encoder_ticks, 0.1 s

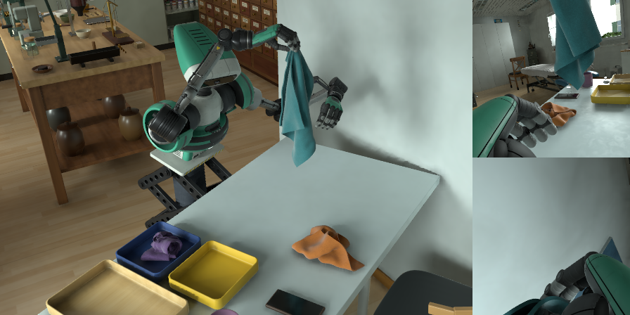R joints 135 40 -62 101 66 -61 45, 531 -24 595, 68 39 -61, 53 31 79, 1, tips 17 42 123, 22 59 126, 4 57 125, -12 52 122, -28 53 109. L joints 41 50 3 102 116 -82 -18, 495 229 216, -15 -66 -74, -61 65 -46, 50, tips 15 -14 124, 21 -79 125, 4 -79 125, -13 -79 122, -27 -81 109. Torso joints 140. Base. Camera 1370 -1425 1075, -55 69 -47, 80 59 -6
3589,2502,1344,3196,2804,1358,2562,1,17,42,123,22,59,126,4,57,125,-12,52,122,-28,53,109,2510,2619,2086,3203,3370,1110,1844,50,15,-14,124,21,-79,125,4,-79,125,-13,-79,122,-27,-81,109,140,0,0,2048

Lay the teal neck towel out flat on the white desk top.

3577,2505,1357,3183,2840,1382,2521,0,18,63,113,20,44,120,5,50,122,-12,52,122,-27,54,109,2551,2611,2039,3176,3373,1114,1917,50,15,-14,124,21,-80,125,4,-79,125,-13,-80,122,-27,-82,109,140,0,0,2048
